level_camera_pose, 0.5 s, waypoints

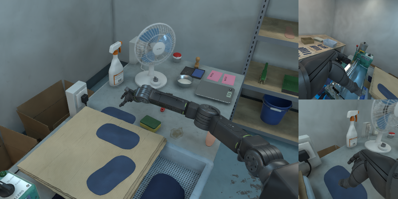R -114 831 1073, -67 75 2, 3 0 100, 34, tips 12 7 104, 13 71 105, 5 37 62, -8 34 55, -18 33 50. L 57 473 145, -35 56 75, 91 1 42, 81, tips 13 10 103, 18 -89 104, 3 -89 105, -11 -90 102, -24 -88 86. Camera 940, 2 60 80, 100 -3 0
R471708518433575502503500600034t500500500i500500500m500500500r500500500l500500500 L514618286465556575591501542081t500500500i500500500m500500500r500500500l500500500

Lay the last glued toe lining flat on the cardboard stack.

R471716518433575502503500600034m500500499r500500499l500500499 L514618286464555575591502542081
